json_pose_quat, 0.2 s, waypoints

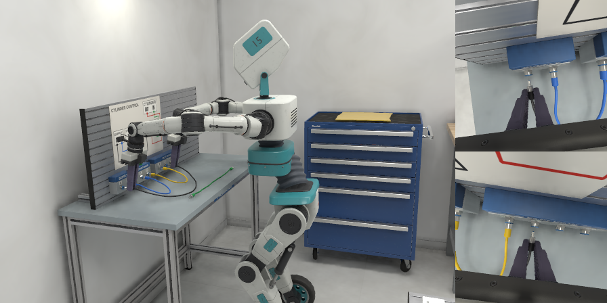R 541 11 67, 21 -2 -98, -7 -100 0, 13. L 570 393 66, 21 -2 -98, -7 -100 0, 13. Base. Camera -382 1988 621, 30 -93 -22, -95 -30 -4
{"right": {"position": [0.541, 0.011, 0.067], "rotation": [0.004, 0.994, -0.037, 0.105], "gripper": 0.013}, "left": {"position": [0.570, 0.393, 0.066], "rotation": [0.004, 0.994, -0.035, 0.106], "gripper": 0.013}, "base": [0.000, 0.000, 0.000]}

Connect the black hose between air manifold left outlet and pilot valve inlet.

{"right": {"position": [0.545, 0.010, 0.067], "rotation": [0.004, 0.994, -0.034, 0.105], "gripper": 0.000}, "left": {"position": [0.575, 0.392, 0.066], "rotation": [0.004, 0.994, -0.040, 0.106], "gripper": 0.000}}
